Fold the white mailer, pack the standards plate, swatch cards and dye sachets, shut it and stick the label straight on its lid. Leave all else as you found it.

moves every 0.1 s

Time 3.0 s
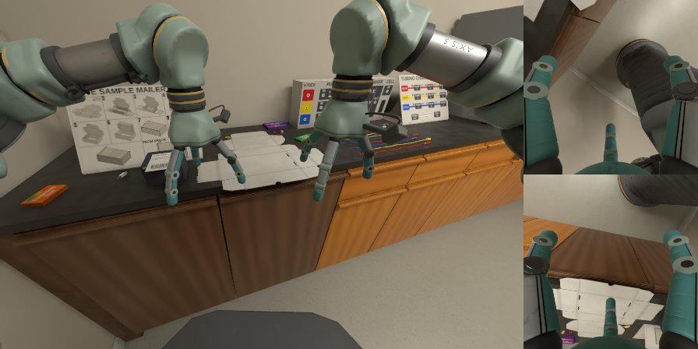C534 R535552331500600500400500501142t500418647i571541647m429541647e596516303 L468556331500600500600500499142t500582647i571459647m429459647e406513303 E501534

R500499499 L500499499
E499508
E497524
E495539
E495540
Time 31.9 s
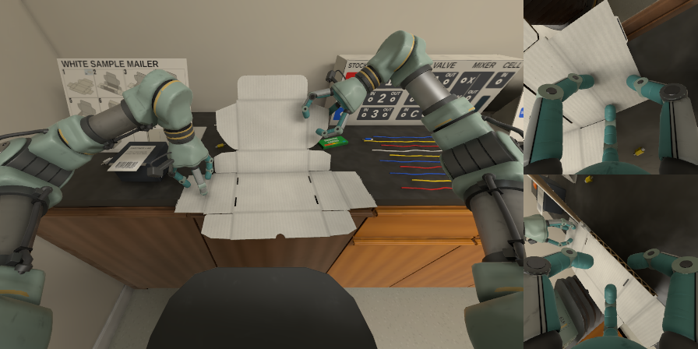C543 R535562369429571496571570494049t500467633i528516634m472516633e601551315 L454590339501600501400501496051t500533647i529483647m471482647e393553310 E500543

R556502510 Li512494503m498504500
R544500504
R524499501
R505500500 Li511494504m499504501
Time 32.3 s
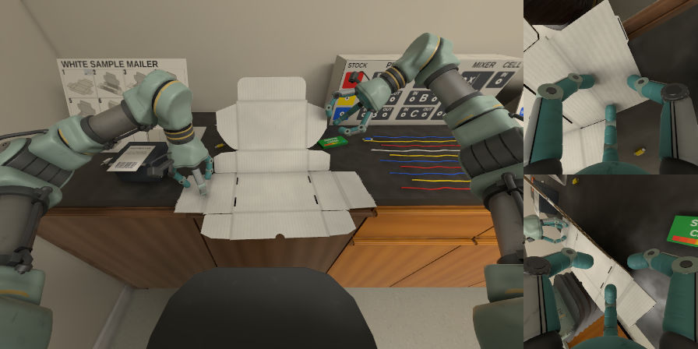C543 R553562373429570497570571489049t500467633i528516634m472516633e605547312 L453590339501600501400501496051t500534647i529483647m470483647e393553310 E500543

Lt500497501
Lm500505501
Lt500497500
Lt500497500i510495503m501505500
Li510496503m501505500
R498499502 Lt500496500m502506500
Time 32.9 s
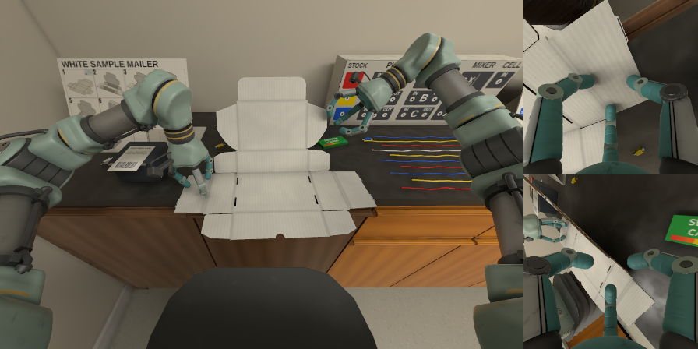C543 R553563373429570497570570489049t500467633i528516634m472516633e605547312 L453590339501600501400501496051t500533647i529483647m471483647e393553310 E500543

R498498503
Li509496503
Lm502506499
Li509497503m503505499
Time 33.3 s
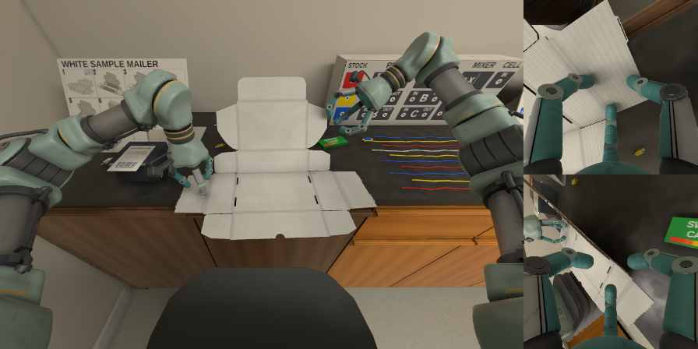C543 R553562374429570497570570489049t500467633i528516634m472516633e605547312 L453590339501600501400501496050t500533647i529483647m471484647e393553310 E500543

Lt500495499i508497503
hold
R500500497497505498500t500500501i501500500m499501501 L498509498500500500500m501500500
R504500492493514496500 L497488499500497500500i508498503
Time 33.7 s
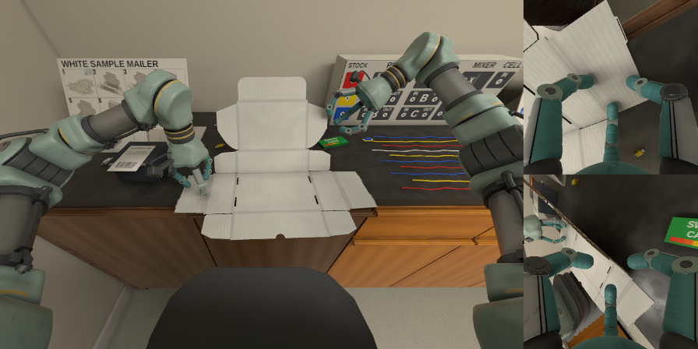C543 R553562374429571497570570488049t500467633i528516634m472516633e605547312 L453590338501600500400501495048t500532647i529482647m473487646e393552310 E500543

R508500486490524494500t500499502i502501502m499501502 L495466502500490500500t500499500i510497503m498498500
R511499482488529493500t500499501 L491446508501479500500t500505500i509498502m497496500e503457498
R512498479488530492500t500498502i502501502m499501502e521509483 L489436511501469501500t500508500i500500498m494494500e504449496
R511498480487530492500 L487436514501463501500t500507500i495501497e505445493
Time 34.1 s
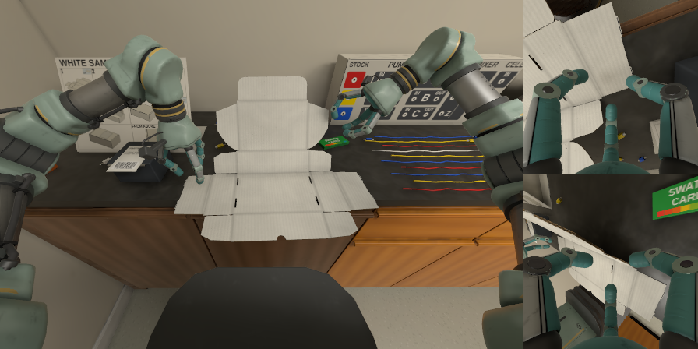C543 R557563368437577509567560457053t500466635i530517636m470517635e614550304 L451576340501600500403500474057t500534646i538480649m470484646e394541308 E500543

R510499482487530493500i501501502m498501502 L488447513501467500500e506455493
R509500484486530493500t500499501 L492467509500480500500i497501499
R509500484487530493500t500498502i501501502m498501502 L496487503500492500500
R509499484487530492500t500498502m499500502
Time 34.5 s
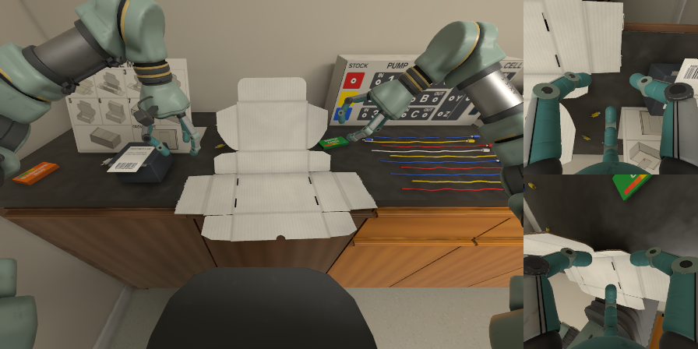C543 R561564363449584517550545426056t500464637i531518638m468519637e619551300 L448563344500600500415500447059t500537646i533481647m467481646e395529306 E500543

R510498483487530492500t500498502i502501502m499500502
R510499483486530492500t500499501m499500502
R509499484487530492500t500499501i502501502m499501502
R508499485487530492500t500500501
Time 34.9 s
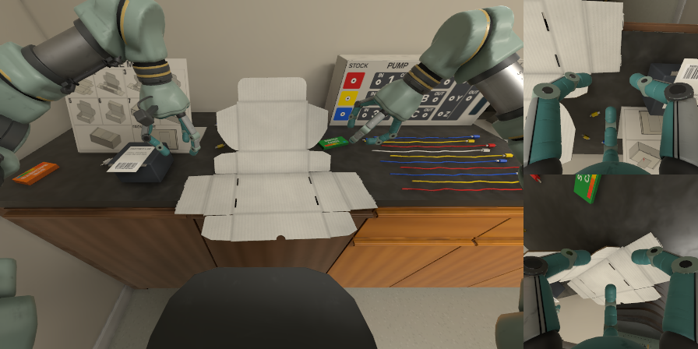C543 R565564357464591519522528407060t500463639i533519640m467519640e621547298 L448563344500600500415500447059t500538646i533481647m467481646e395529306 E500543

R507498487489525493500t500500501
R504498491493516496500t500499501i500500501
L500499499
hold
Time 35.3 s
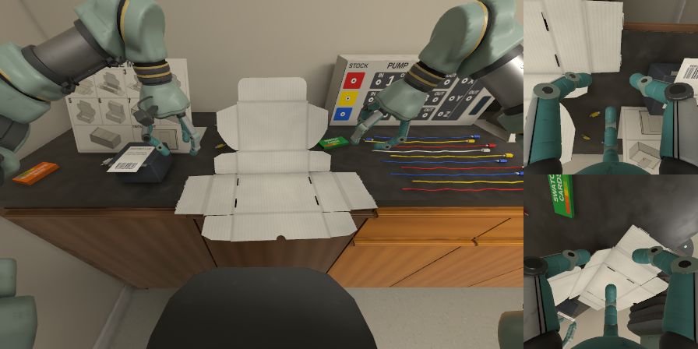C543 R568564354474595517501518402062t500462641i534520641m466520640e621544298 L448563344500600500415500447059t500538646i533481647m467481646e395529306 E500543

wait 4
R500498498
hold
hold
R500499498
hold
hold
Rt500497501i502501501m498501501
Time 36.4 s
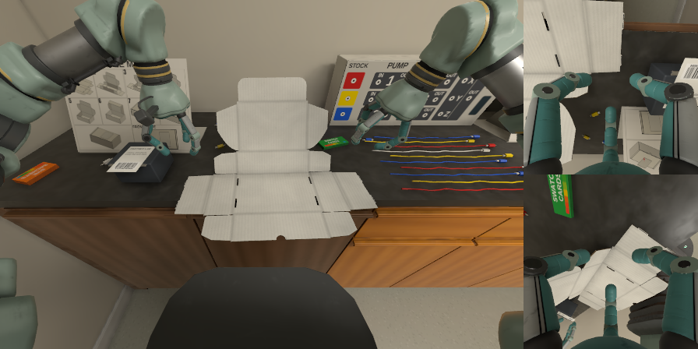C543 R568564354474595517501518402062t500461641i534520641m466520640e621544297 L448563344500600500415500447059t500538646i533481647m467481646e395529306 E500543

Rt500481504i516509504m484509504
Rt500455501i538522501m461522502
Rt500441489i549528492m451528493
Rt500451483i542524486m458524486
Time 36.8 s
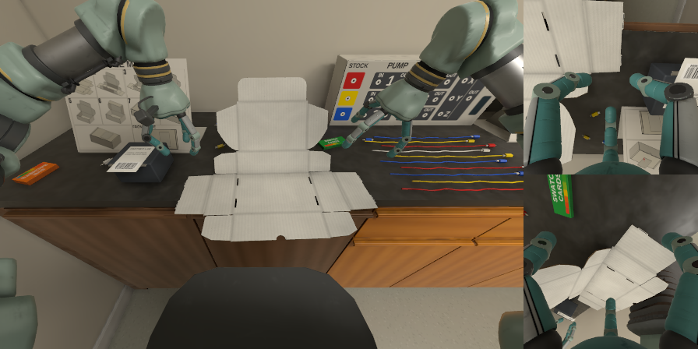C543 R568564354474595517501518402142t500409639i576544641m424544642e621544297 L448563344500600500415500447059t500538646i533481647m467481646e395529306 E500543

Ri528516484m472516484
Rt500487491i514508490
hold
Rt500495495
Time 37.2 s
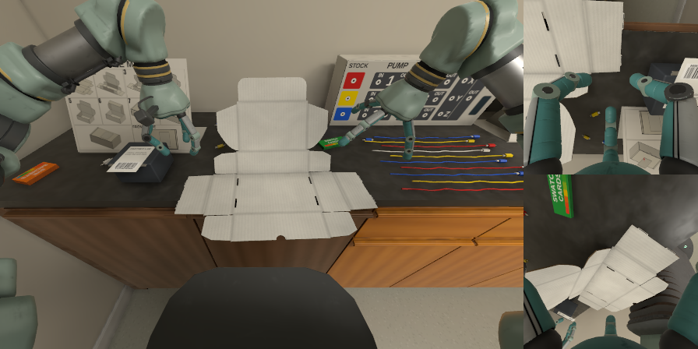C543 R568564354474595517501518402142t500391628i595555629m405555629e621544297 L448563344500600500415500447059t500538646i533481647m467481646e395529306 E500543

Rt500499498
B499499500
B494493500
B486482501
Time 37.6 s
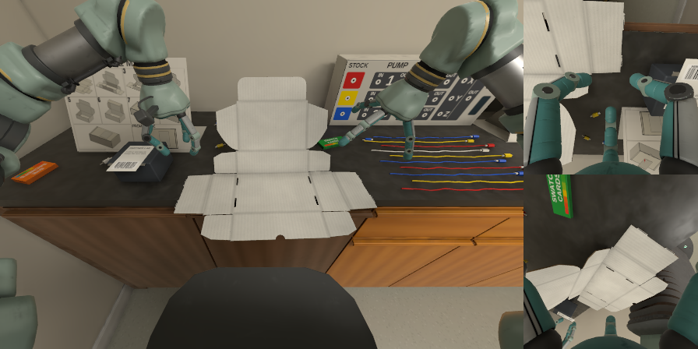C543 R568564354475595517501518402142t500391627i596555628m404555629e621544297 L448563343501600500415500447059t500538646i533481647m467481646e396529306 E500543

B476470502
B468459502
L507495495 B462453502
B460450502
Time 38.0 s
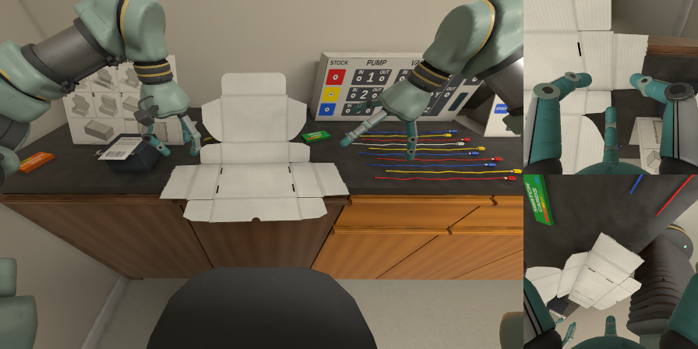C543 R568563353474595517501518402142t500391627i596555628m404555629e619544298 L449562343500600500415500447059t500538646i533481647m467481646e393529308 E500543

B462452502
B466457502
B473466502
B482477501
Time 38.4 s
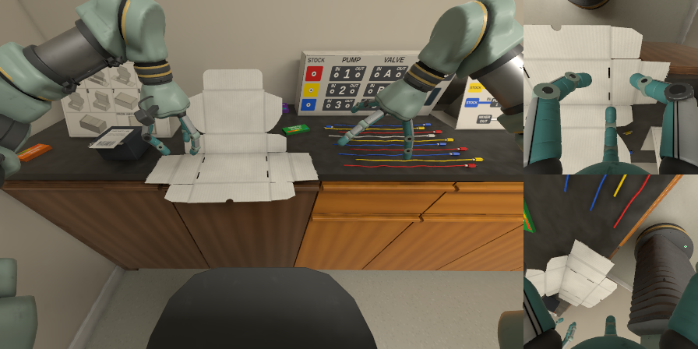C543 R567564355474595517501518402142t500391627i596555628m404555629e618544300 L447562344500600500415500447059t500538646i533481647m467481646e393529308 E500543

B492489500
hold
hold
hold
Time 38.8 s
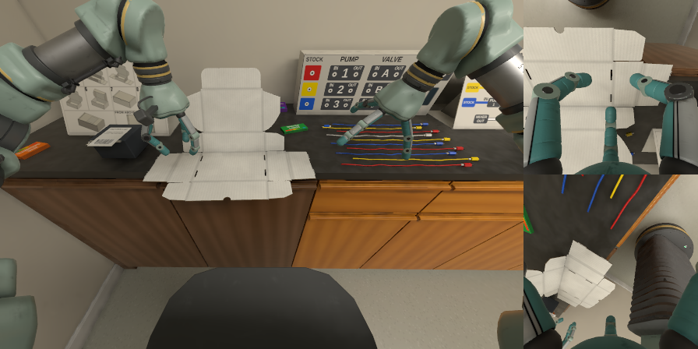C543 R567564354474595517501518402142t500391627i596555628m404555629e621544297 L448563344500600500415500447059t500538646i533481647m467481646e396529306 E500543

hold
hold
hold
hold
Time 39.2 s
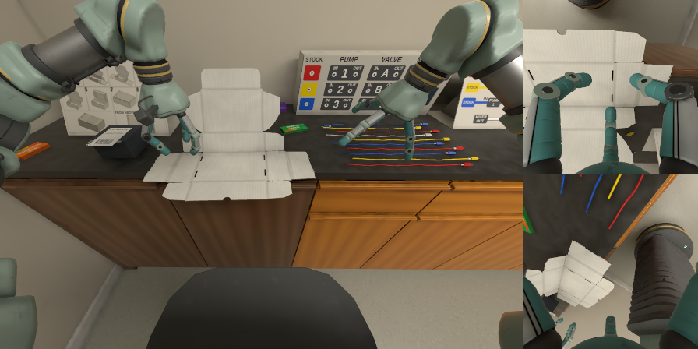C543 R568564354474595517501518402142t500391627i596555628m404555629e621544297 L448562344500600500415500447059t500538646i533481647m467481646e395529306 E500543

hold
hold
hold
hold
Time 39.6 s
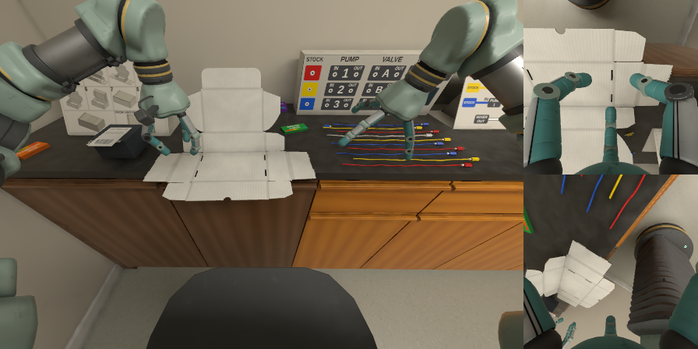C543 R568564354474595517501518402142t500391627i596555628m404555629e621544297 L448562344500600500415500447059t500538646i533481647m467481646e396529306 E500543

R483501491503500499500t500504503i496498503m504498503 L507503517t500502500i501499500m499499500
R465504483505501499500t500512510i488493509m512493509 L514509536t500503500i503498500m497498500
R450507477507501498500 L519516551
R448508475507501498500t500513510i490494508m510494508 L518521551t500502500
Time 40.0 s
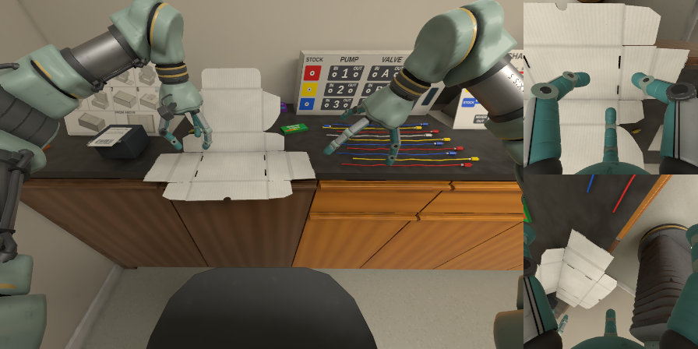C543 R556566349476594523500524403142t500402636i585549636m415549636e619546299 L453566356500600499415500447065t500540646i535480647m465480646e402529311 E500543

R447508474507501498500t500513508i492495506m508495506 L514532540
R446507473507501498500t500512508i488493509m512493509 L509543526
R446507473507501498500t500510506i488493507m512493507 L504549512
R447507474507501498500t500508504i489494505m511494505 L500547504
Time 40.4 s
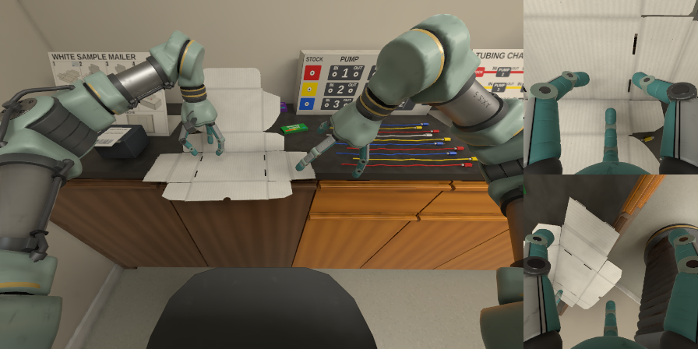C543 R538569340479592532500533405142t500416646i573542645m427542645e611548306 L456581366500600499415500447066t500541646i535480647m464480646e410537316 E500543

R448508474507501499500t500507502i490494503m511494503e462502527 L499540500
R449509475507501499500t500506501i490494501m510494501 L499532499
R447510475507501499500t500505500i489494500m511494500e453493526 L500524499
R446513478507501498500t500505500i490494500m510494500e448486524 L500519499
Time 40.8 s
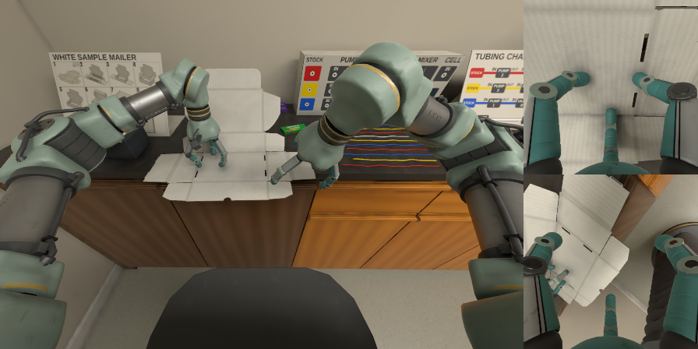C543 R520572332481589540499541409126t500424647i560534647m441534647e597547316 L456591366501600501415501447065t500541646i535480646m464480646e408546317 E500543

R444518482507501498500t500509500i490494500m510494500e446485522 L499515498
R444523487506501498500t500509500i489494500m510494500e443486519 L499515499m500499501
R443527491505501498500t500509500i490494500m510494500e441488516 Lt500501501i501499501
R446529492505501498500t500508499i490494500m510494500e442487512
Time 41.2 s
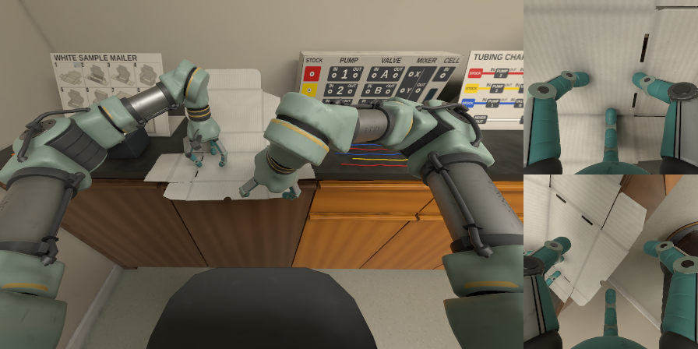C543 R502580328484587547499547412103t500434647i549528647m451528647e576541324 L456591367501600501415501447065t500541646i535480646m464480646e408547318 E500543

R461532495504500499500t500508499i490494500m510494500e459493507 Li501499502
R480535498t500509500i496498500m504498500e480504504 Lt500501502m500498502
R494533505t500510500i496498500m504498500e498515503
R499527510t500510500e504515502 Li501499502m499499502
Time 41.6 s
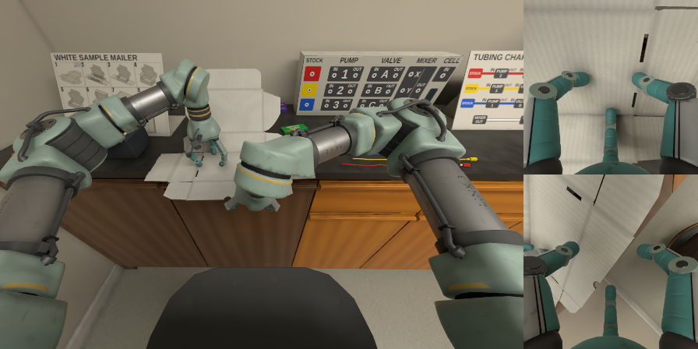C543 R492593328485585550499551414082t500447647i541524647m459523647e565541326 L456591367500600501415501447065t500541647i535480646m465480646e409547318 E500543

R499515518t500510500e508505500
R499506521t500506499i489493498m512493498e509500499 Lt500502501m499498501
R499500516t500502500i499499500m501500500 Li502498502
Rt500501500i501501500 Li502497502
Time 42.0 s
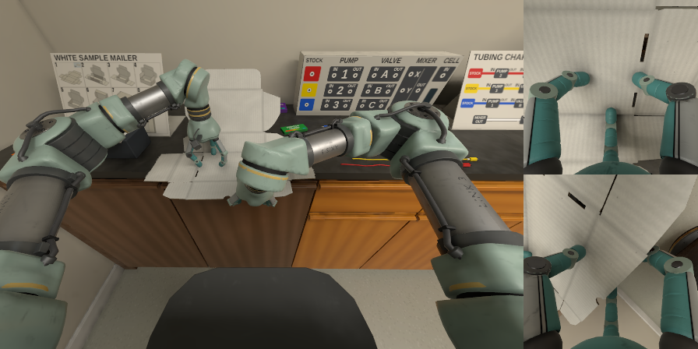C543 R492596333485585550499550414068t500454646i535520646m466521646e567542326 L456591367500600501415501447065t500541647i535480646m465480647e409547318 E500543

R500499503m495501501 Lm499497501
Rm496500500
R500499501m497499500
R500497501t500504500i496498500m502496500 Lm498497501
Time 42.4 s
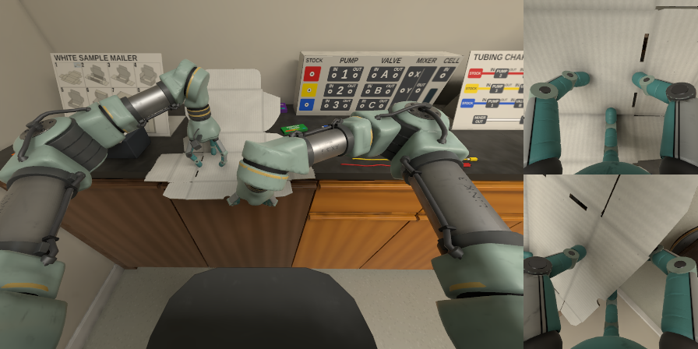C543 R492596334485585550500550414074t500455646i538522646m461524647e567542326 L456591367501600501415501447065t500541647i535480646m465480647e409547318 E500543

R500487501498500500500t500505500m503496500 Li502496502
R500477503497500500500t500505500i496497500m504496500 Li503496502m498496501
R500469508495500500500t500501500i500499500m500498500 Lt500503501
R500468513493500500500t500508499i490494498m510491498
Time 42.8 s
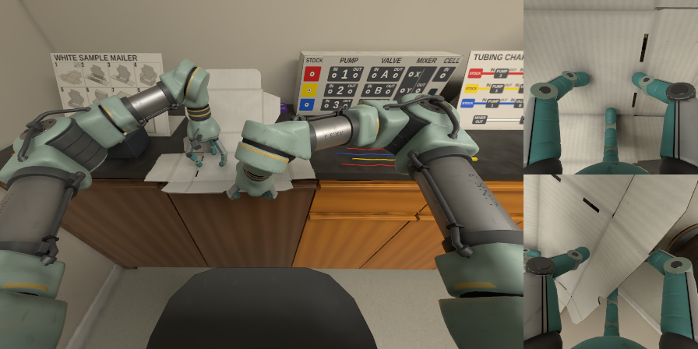C543 R492589335485587547500547412067t500460646i535520646m463525647e568538325 L456591367501600501415501447065t500540647i535480647m465480647e409547318 E500543

R501469520489500500500t500518495i478487492m523484492
R501473525485499500500t500525492i469482487m532478486
R500479531482499500500t500493502i508504503m496498501
R498485535481499500500i518509506m484505505 L499516499500501501500t500504501m498496501
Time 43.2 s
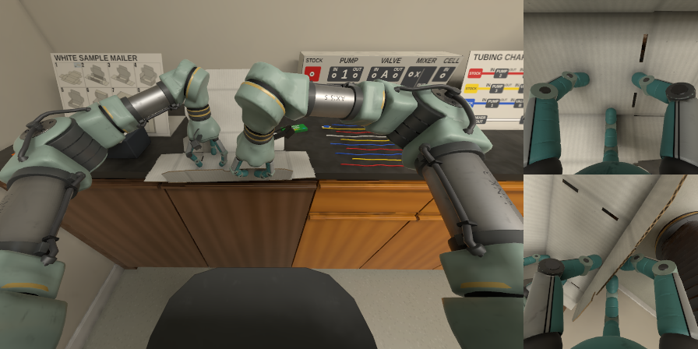C543 R492580343486594530501530405036t500472644i520514644m480514643e570535325 L456591367501600501415501447065t500540647i535479646m464480646e408547319 E500543

R497493537484499500500i526512507m476510507 Li504496502
R497500536487499500500i518507502m483505503
R498507534491499500500t500499500i511503500m488501501 L499516499t500505501i505497502
R499510528494500500500i507499499m493498500
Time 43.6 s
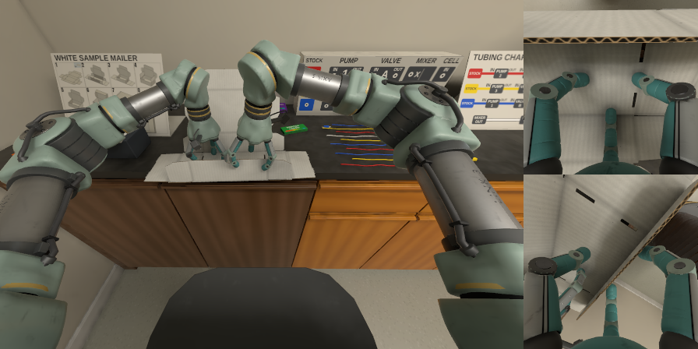C543 R491580354486598514502514401074t500461647i540528648m459524648e566535325 L456591367501600501415501447065t500540647i535479646m464480647e408547319 E500543

R500505508499500500500i503495499m497497499
R501498485505500500500t500501500i503495499m500499499 Li506497502
R502497467512500498500i493491500m504499499
R502501462517501497500t500504500i491492500m509497500 Lt500505501m499495501
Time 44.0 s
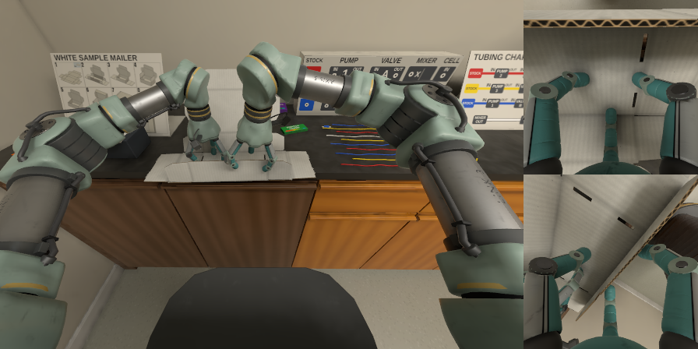C543 R491579349486597521502521402071t500462647i539523647m459522647e567534325 L456591367501600501415501447065t500541647i535480646m464480647e408547318 E500543

R500509465520502494500i490494500m511495500
R500514470520502493500t500506499i496497499m506498499 Lt500505501i507496502
R499517473520502492500t500517495i484490494m518490494
R499515475519502492500t500527489i471483486m530483486 Lt500506501
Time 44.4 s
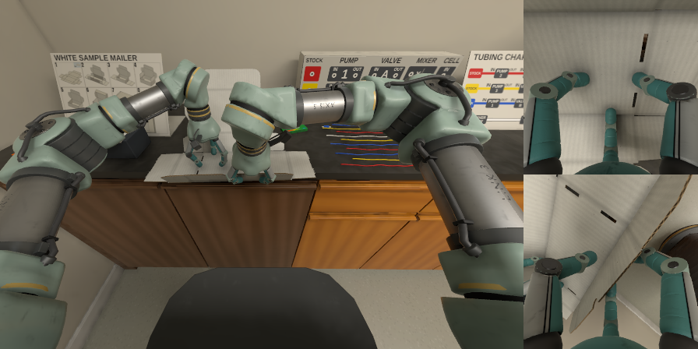C543 R492584340495589545502545411040t500475644i526514644m474515644e565531324 L456591367501600501415501447065t500541646i535480646m464480647e408547318 E500543

R499510482513501494500t500530485i464479479m536479479
Rt500487505i508505505m492505505 Li508496502
Rt500476510i521512512m478512512
Rt500473509i524513512m478512511
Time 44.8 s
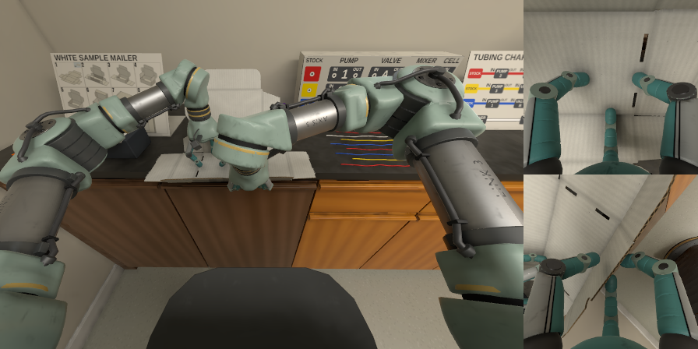C543 R492586337498585552503552415039t500470647i523513646m477514646e560528324 L456591367501600501415501447066t500541646i535480646m464480647e408547318 E500543

Rt500491502i510506503m490505503
Rt500501499i502501500
Rt500505498 Li508495502
R500501501t500502499
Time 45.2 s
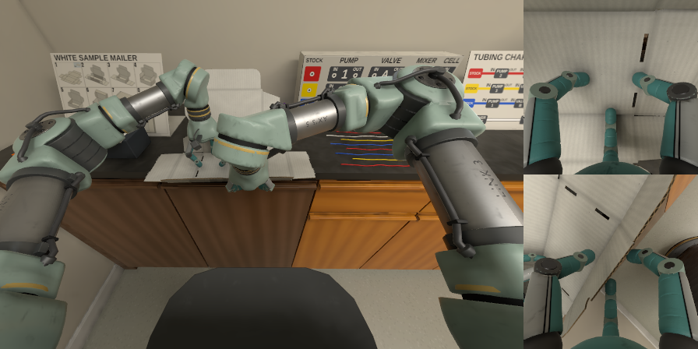C543 R492586337498585552503552415049t500468647i528516647m472516647e560528324 L456591367501600501415501447066t500541646i535480646m464480646e408547318 E500543

Li509495502
Lt500507501m498495501
R500500501
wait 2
Rt500505500i495497500m505497500
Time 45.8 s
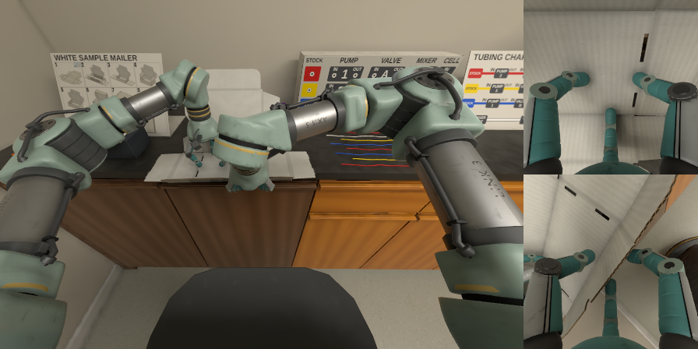C543 R492586337498585552503552415049t500468647i528516647m471516647e560528324 L456591367501600501415502447066t500541646i535480646m464480646e408547318 E500543

Lt500507502
Rt500505500i495497500m505497500 Li510494503
Rt500505500i495497500m505497500
Rt500505500i495497500m505497500
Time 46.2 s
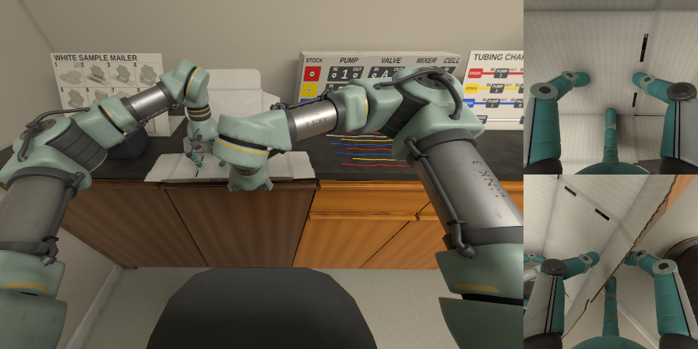C543 R492586337498586552503552415036t500474647i523513647m477513647e560528324 L456591367501600501415501447066t500541647i535480646m464479647e408547318 E500543

Rt500505500i495497500m505497500 Li510494502m498495501
R500499500t500505500i495497500m505497500
Rt500505500i495497500m505497500 Li511494502
Rt500505500i495497500m505497500
